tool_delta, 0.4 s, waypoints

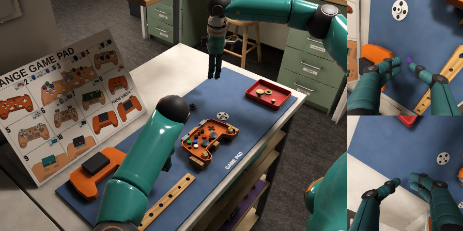R 134 618 933, 0 100 0, -2 0 -100, 19, tips 0 -19 146, 12 18 147, -12 17 147. L -71 663 559, -29 94 18, 85 34 -40, 16, tips 0 17 145, 12 -16 146, -12 -16 146. Base. Camera 720, 0 66 75, 100 0 0

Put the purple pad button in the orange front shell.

R500500500500500500501t500500500i500500500m500500500 L502503503491443501499t500500500i500501500m500500500 B500500500
